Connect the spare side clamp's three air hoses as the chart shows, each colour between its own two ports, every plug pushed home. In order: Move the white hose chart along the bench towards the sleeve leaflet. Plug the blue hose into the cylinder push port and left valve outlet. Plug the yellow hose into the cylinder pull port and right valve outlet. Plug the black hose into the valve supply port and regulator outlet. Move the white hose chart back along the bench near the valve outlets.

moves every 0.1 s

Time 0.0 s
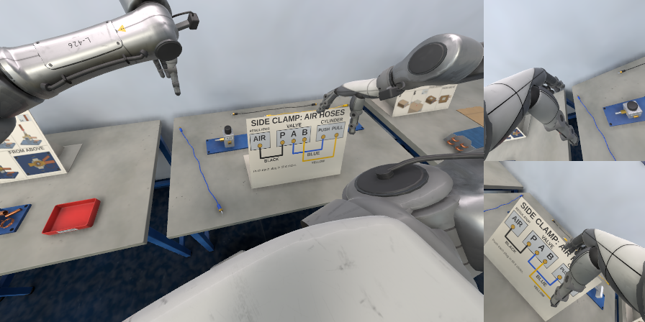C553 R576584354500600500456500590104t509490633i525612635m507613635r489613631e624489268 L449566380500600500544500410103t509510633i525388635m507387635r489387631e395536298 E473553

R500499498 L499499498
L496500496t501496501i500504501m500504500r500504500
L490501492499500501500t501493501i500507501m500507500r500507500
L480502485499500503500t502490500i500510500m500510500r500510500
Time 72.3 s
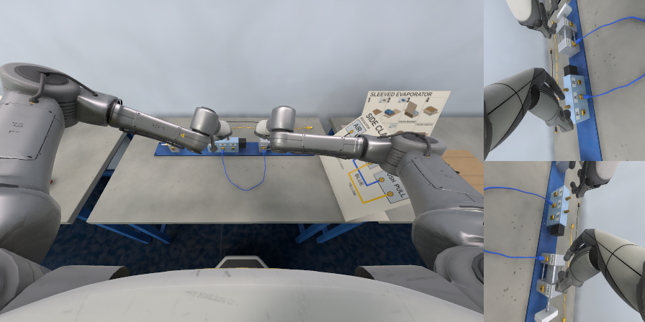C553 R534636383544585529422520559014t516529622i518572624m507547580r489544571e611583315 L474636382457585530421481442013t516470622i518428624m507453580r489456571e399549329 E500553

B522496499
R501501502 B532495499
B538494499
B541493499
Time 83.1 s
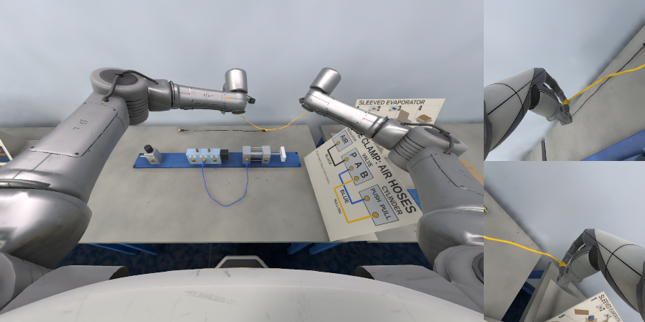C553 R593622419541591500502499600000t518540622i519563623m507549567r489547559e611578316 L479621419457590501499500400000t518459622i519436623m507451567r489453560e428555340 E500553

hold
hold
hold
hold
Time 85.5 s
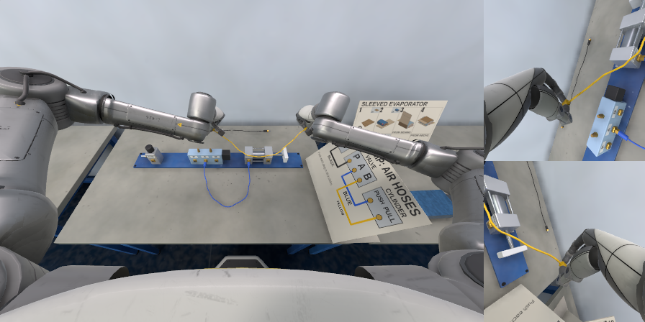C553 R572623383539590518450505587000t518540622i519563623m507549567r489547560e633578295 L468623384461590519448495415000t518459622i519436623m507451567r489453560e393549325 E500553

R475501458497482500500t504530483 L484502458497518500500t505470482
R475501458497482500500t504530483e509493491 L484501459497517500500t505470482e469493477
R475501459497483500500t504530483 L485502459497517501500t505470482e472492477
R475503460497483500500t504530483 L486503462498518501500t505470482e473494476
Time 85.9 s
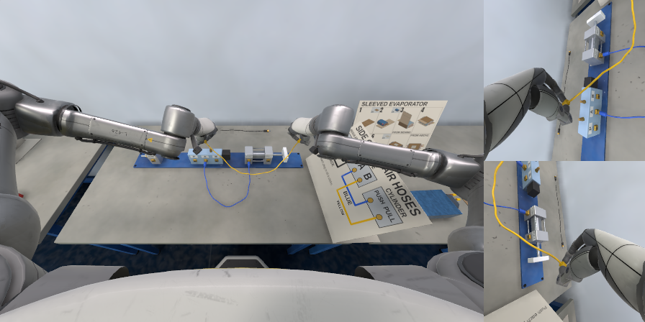C553 R561624366534591525429507570000t518540623i519563623m507549567r489547560e637576290 L462624367467591525428492431000t518459622i519436623m507451567r489453560e379546315 E500553

R475504463497482500500t504530483 L488505466498518500500t505470482e477494477
R476508471497482500500t504530483 L492508473497518500500t505470482e482495482
R477511480497482500500t504530483 L496512480497518501500t505470482
R478516489497482500500t504530483 L501516489497518501500t505470482
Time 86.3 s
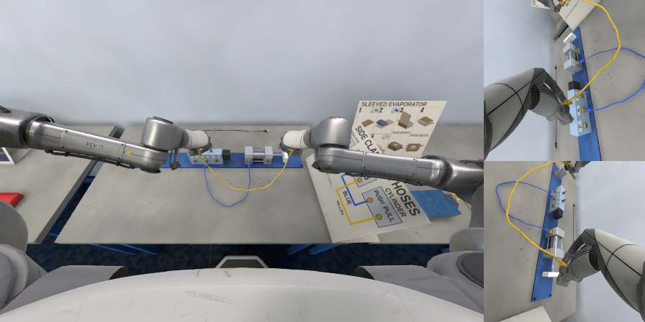C553 R551627354528591530413510549000t518540623i519563623m507549567r489547560e638577290 L459627356473591531412490454000t518459622i519436623m507451567r489453560e371545308 E500553

R479519498498482500500t504530483 L505519497497517500500t505470482
R480523506498482500500t504530483 L510522506498517500500t505470482
R481525512498482500500t504530483 L514525512498517500500t505470482
R482524516498484500500t504530483 L516525515498517500500t505470482
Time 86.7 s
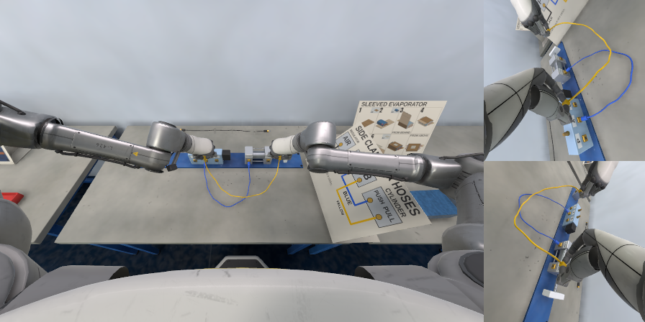C553 R542637357520592534404512523000t518540623i519563623m507549567r489547560e633579295 L463637358481592534403488479000t518459622i519436623m507451567r489453560e374547311 E500553

R484522516498486500500t504530483 L515523515498515500500t505470482
R488517511499489501500t504530483 L511517512499511500500t505470482
R493510507500493501500t504530483 L507510507500507500500t505470482
R496504502500496500500t504530482 L504504502t505470482
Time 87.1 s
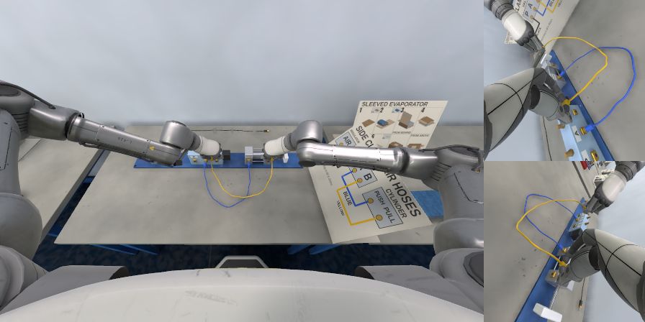C553 R536645362514593535401512507000t518540623i519563623m507549567r489547560e628580300 L468645363487593535401487496000t518459622i519436623m507451567r489453560e382548317 E500553

Rt504528484i505476485 Lt504475486i504522488
Rt503523488i504480489m500500499r500500499 Lt503480490i503517492m500499498r500499498
Rt502517492i503485493m500501498r500501498 Lt503485493i502511495
Rt502515493i502488494m500500499r500500499 Lm500500499r500500499
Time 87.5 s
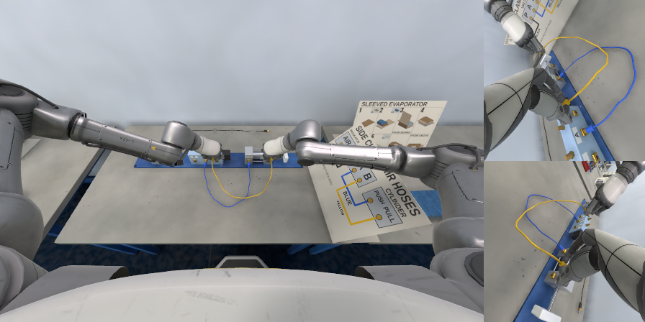C553 R536646363514593535401513505000t518540622i520563623m507549566r489547559e628580302 L469646363487593535401488497000t518459622i519436623m507451566r489453559e382548318 E500553

Rt502514493 Lm500500501r500500501
Rt502514493m500500501r500499501
hold
R501499498 L500499498
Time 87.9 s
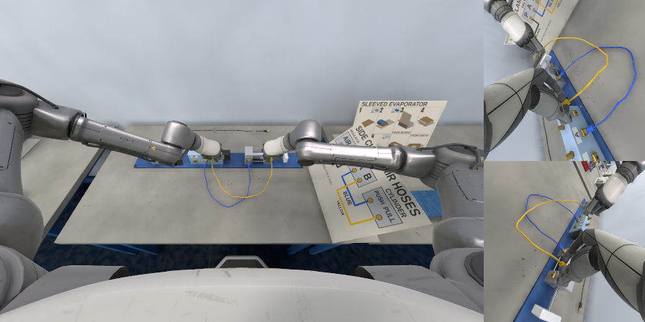C553 R536646362514593535401513505000t518540622i519563623m507549567r489547559e628580301 L469646363487593535401488497000t518459622i520436624m507451567r489453559e382548318 E500553

R502500498 L501499498
hold
hold
R500501499 L500501499
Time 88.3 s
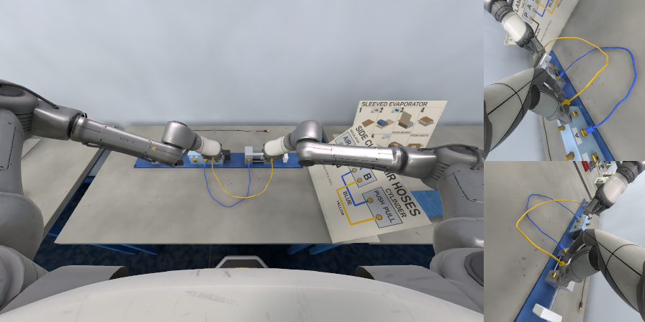C553 R536646362514593535401513505000t518540622i519563623m507549567r489546560e628579301 L469646363487593535401488497000t518459622i520436624m507451567r489453560e382548318 E500553

R500508498 L500508498
R500517496500500498500 L500517497500500501500
R500527495500500497500 L500527496500500503500
R500534495500500497500 L500533495500500504500
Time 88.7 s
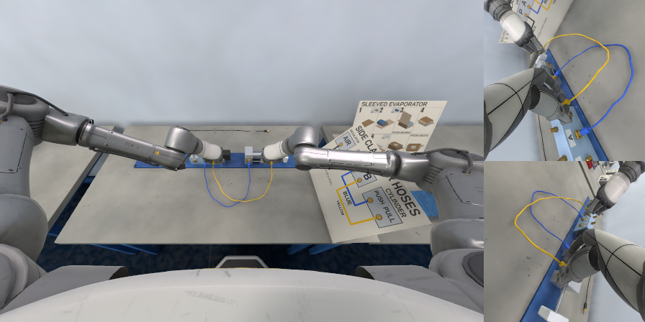C553 R537653361516592535401515505000t518540622i519563623m507549567r489546560e626584301 L469653362485592535401486497000t518459622i520436624m507451567r489453560e384554319 E500553

R500533495501500497500 L500532496500500503500e510523505
R500528496501500497500t502518492i502485493m500499501 L500527497500500503500t504483492i502515493m500501501r500501501
R501518500501500498500t502517492i502486493 L500518500i502514493
R500510504t502515493i502488495 L499509504t503486493i501512495
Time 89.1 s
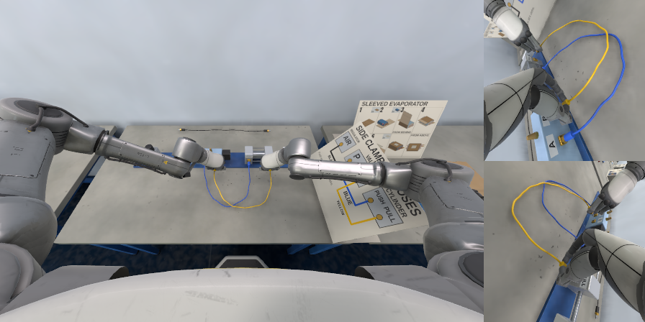C553 R537665361519592535402519505000t518540622i519563623m507548568r489546560e623591299 L469665362481592535402481497000t518459622i520436624m507451568r489453560e387562320 E500553

R500504507t502515493 L500504506
R500501507t502515493 L500502507
R500500504
hold
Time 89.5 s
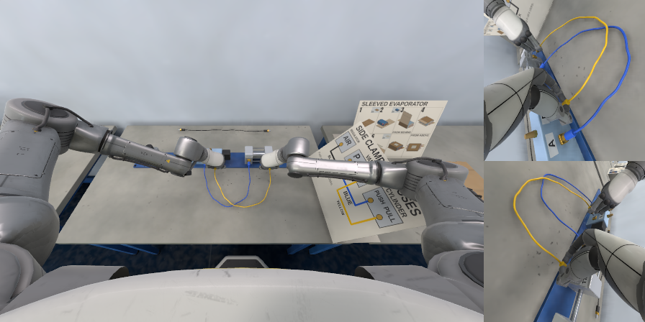C553 R537667364520591535402519505000t518540622i519563623m507548568r489546560e622591300 L469666365481592535402481497000t518459622i519436624m507452568r489454560e389563321 E500553

L500499499
hold
hold
hold
R500500501 L501499501
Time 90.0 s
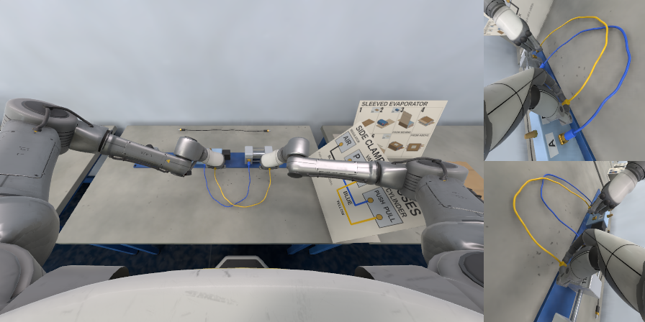C553 R537667364520591535402519505000t518540622i519563623m507548568r489546560e622592300 L469666365481592535402481497000t518459622i519436624m507452568r489454560e389563321 E500553

R500500503 L502499503499500500500
R500499504 L502499504
R500499504 L501499504499500500500
R500499503 L500499503
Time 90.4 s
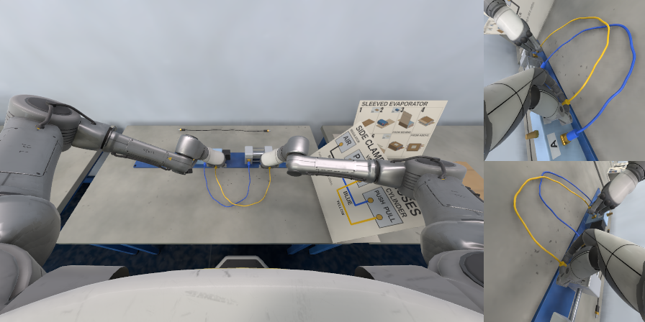C553 R537667365519592535402519505000t518540622i519563623m507548568r489546560e621591301 L469666367481592534402481497000t518459622i519436624m507452568r489454560e391561323 E500553

R500499502 L500499502
R500498504t503518492i503485493 L500499503
R499498505t503521490i504482491 L500499504
R500499505t503524488i504480488 Lt504484492i503513494
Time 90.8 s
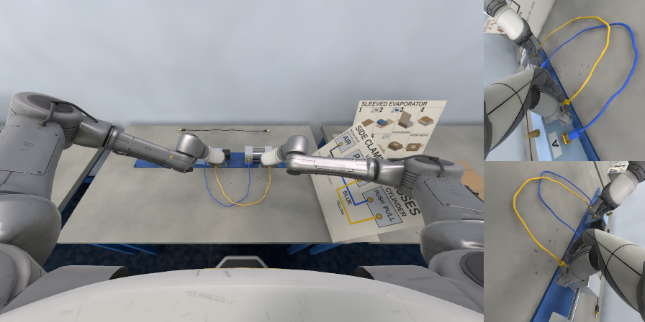C553 R537667367519592535402519505000t518540622i519563623m507548568r489546560e621591303 L469666369481592533402481497000t518459622i519436624m507452568r489454560e392561324 E500553

Rt504527486i505477486 Lt504481490i503516492
Rt504529484i506475484 Lt504478488i503519490
Rt505530483i506474483 Lt505475487i504521488
Rt504530483 Lt505472485i503524486
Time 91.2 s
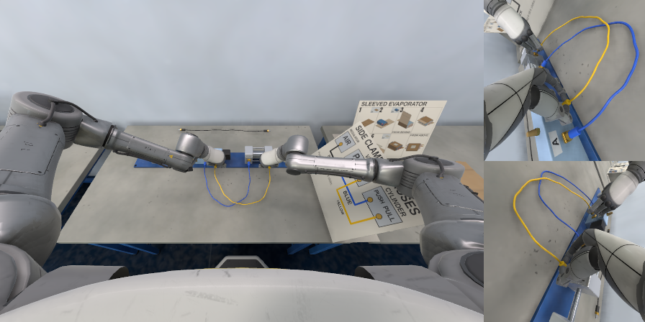C553 R537667367519592535402519505000t518540622i519563623m507548568r489546560e621591303 L469666369481592533402481496000t518459622i523437623m507452568r489454560e392561324 E500553

Rt505531483 Lt506470482i502526483
Rt505531483 Lt506469482i505525484
Rt505531483 Lt506469482
Rt504531483
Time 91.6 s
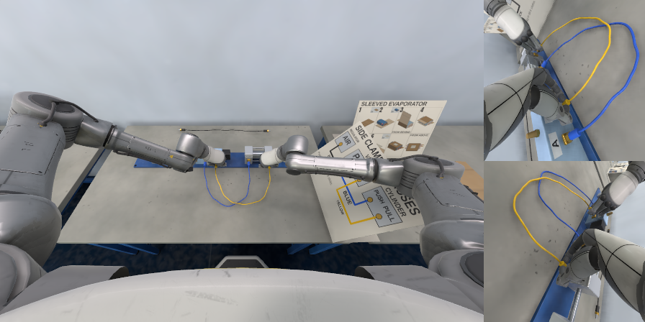C553 R537667367519592535402519505000t518540622i519563623m507548568r489546560e621591303 L469667369481592533402481497000t518459622i519437623m507452568r489454560e392561324 E500553

R500499504t504531482 L499499501
R500499501t504531482 L500499499
R500499497t504531482 L500499496
R500499494t504531483 L500499493
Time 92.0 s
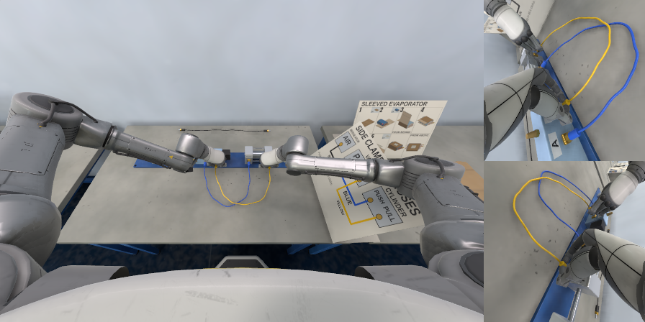C553 R537667366519591535402519505000t518540622i519563623m507548568r489546560e621591302 L469667368481592533402481497000t518459623i519437623m507452568r489454560e391561323 E500553

R500499492t504528484i505476485 L500499492t506472483i505522487
R500498493t503523488i504481489m500501499r500501499 L499499493t505477487i504518491m500499499r500499499
Rt503518491i503486493m500501498 Lt504482491i502512495m500499498r500499498
Rt502515493i502489495 Lt504485492i502509496
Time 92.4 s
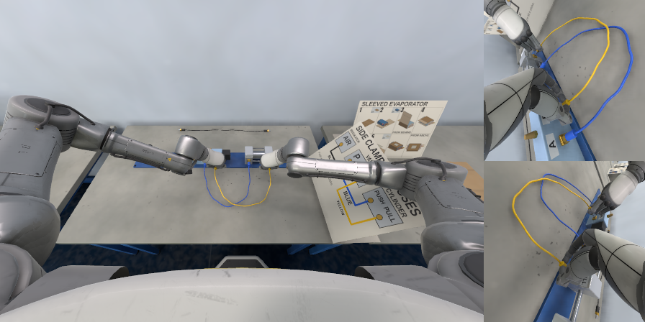C553 R537667364520591536402519505000t518540622i519563623m507549567r489547559e622592301 L469666366481592533402481497000t518459623i519437623m507451567r489453559e390562322 E500553

Rt502515493m499500500 Lt504485492m500501500r499500500
Rt502515494i501488495m500500501r500500501 Lt504485493i502510496r500500501
hold
R500499499
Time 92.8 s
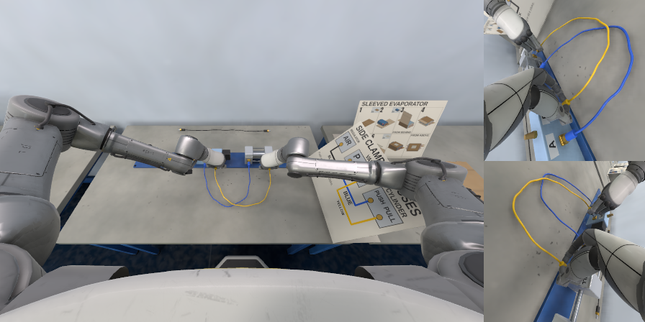C553 R537667364519591535402519505000t518540623i519563624m507549567r489547559e622592300 L469667366481592533402481497000t518459622i519436623m507452567r489453560e390562322 E500553

R501499501500500503500 L500499500499500496500
R501499503500500506500 L500499502497499493500
R501499503500500507500 L500499502497499493500t504484492i501513495m500500501r500501500
R502498504500500506500 L500499502498500494500t504485492i501511495
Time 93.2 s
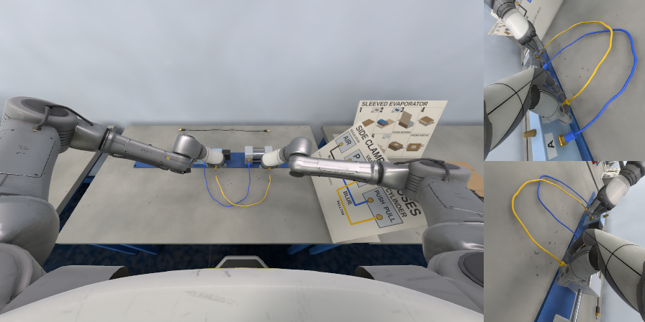C553 R537667365513593535401512505000t518540623i519563624m507549567r489547560e623591299 L470667366488595530401488497000t518459622i519436623m507452567r489453560e389562321 E500553

R501498504t502515493i502488494r500499500 L500499503t504485492
R500499503500500501500 L500499503t504485493
R499499505t502518491i503485492 L500499504t504485493
R499499507t503521489i504482490 L500499505t504483492i502512495
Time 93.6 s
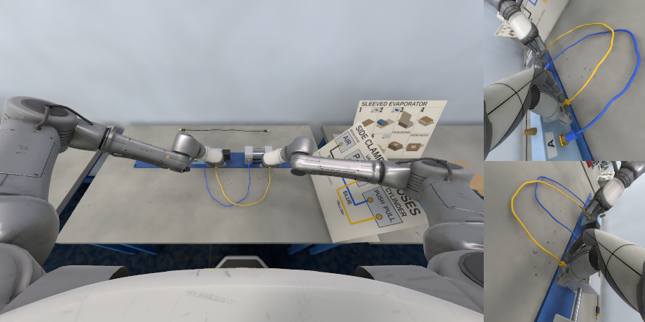C553 R537667366510593535401509505000t518540623i519563623m507549567r489547560e623591300 L470667368491595529400491497000t518459622i519436623m507452568r489454560e389562322 E500553

Rt503524488i504480489 Lt504483492
Rt504527485i505478487 Lt505480490i503515493
Rt504530484i505475485 Lt505478488i504518491
Rt505531483i506474484 Lt505475486i504521489
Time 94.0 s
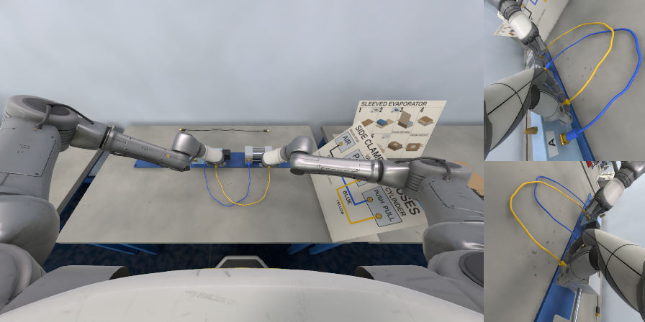C553 R537667367510593535401509505000t518540622i519563623m507549567r489546560e623591301 L469667369491595529400491496000t518459622i522436624m507452568r489454560e389561323 E500553

Rt504531483 Lt506472484i502524486
Rt504531483 Lt507469481i499525483
Rt505531482 Li503525484
Rt505531482 Li505524485
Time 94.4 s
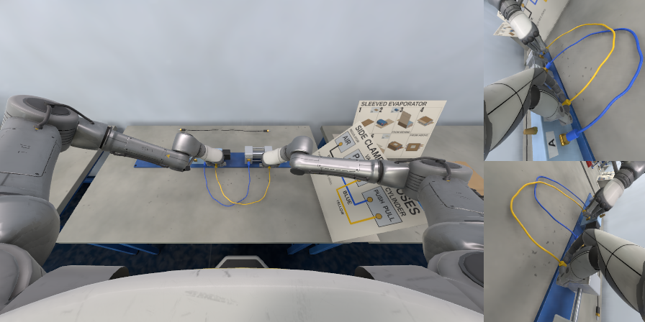C553 R536667367510593535401509505000t518540622i519563623m507549567r489546560e623591301 L470667369491595529400491497000t518460622i519437623m507452568r489454560e389562323 E500553

Rt505531482 L500499502i505524485
Rt505531482
R501499505t505531482 L499499501
R501499501t505531482 L499499499
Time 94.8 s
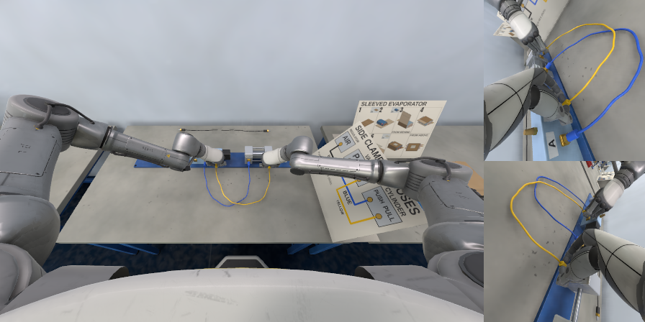C553 R537667367510593535401509505000t518540622i519563623m507549567r489546560e623591301 L470667369491595529400491497000t518460623i519437623m507452568r489454560e390562323 E500553

R501499498t505531482 L499499496
R501499494t505531482 L499499494
R500499492t505531482 L499499494t507469481
Rt504528485i505477486 L499499495t506474485i504519489m500499499r500499500
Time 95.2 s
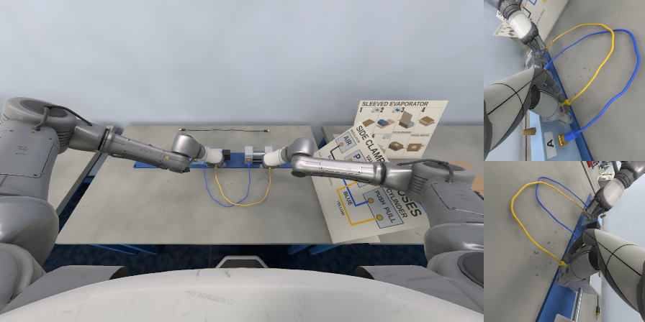C553 R537667364510593535401509505000t518540622i519563623m507549567r489546560e624591298 L469667367491595529400491497000t518459623i519437623m507452568r489454560e388562320 E500553

Rt503523488i504481490m500500499r500501499 Lt506479489i503514493m500499498r500499499
Rt502517492i502486494 Lt505484492i501509496
Rt502515493i502489495 Lt505484492i501509496m499500500
R500499499t502515493 Lt505484492m500500501r500500501
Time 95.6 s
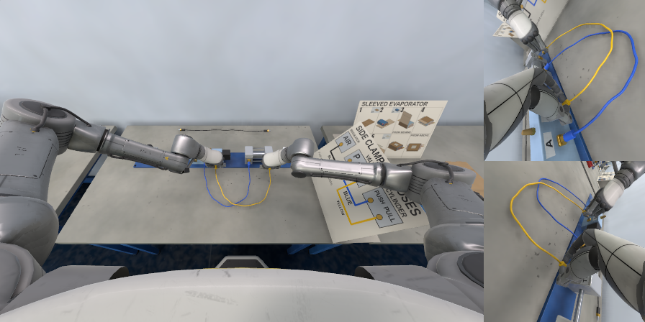C553 R537667364510593535401509505000t518540623i519563623m507549566r489547559e624592298 L469667367491595529400491497000t518459622i519436623m507451566r489453559e388563321 E500553

Rt502515493m500500501r500500501 Lt505484492
R500499499 Lt505485492
R499499502 L501500500t505485492r500501500
R499499504499500500500 L501501501t505485492
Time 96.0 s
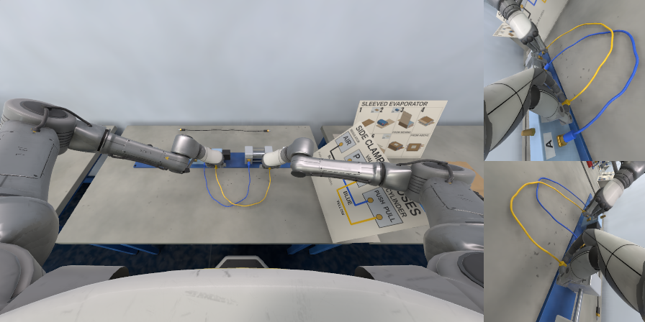C553 R537667365510593535401509505000t518540623i519563623m507549567r489547560e624591298 L470667367491595529400491497000t518459622i519436623m507451567r489453560e388563321 E500553

R499499504 L501500502t505485492m500501501
R500498504 L500500502t505485492
R500498503t502516492i502488494r500499500 L500499502t505485492
R500498504t502519491i503485493 L500498503t505484492i502511495
